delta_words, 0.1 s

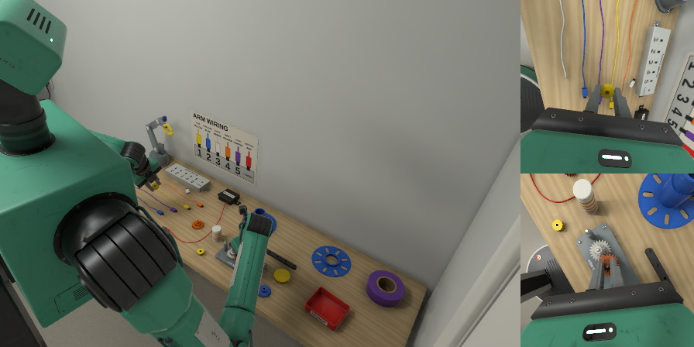R -15 915 809, -22 91 34, 83 -1 56, 12. L -369 861 1083, 16 92 37, 64 -38 67, 25. Base. Camera 970, 3 59 81, 100 -5 0

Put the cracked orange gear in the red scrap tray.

R up 3 tipaway 0 close 12 L right 0 close 12 B500500500
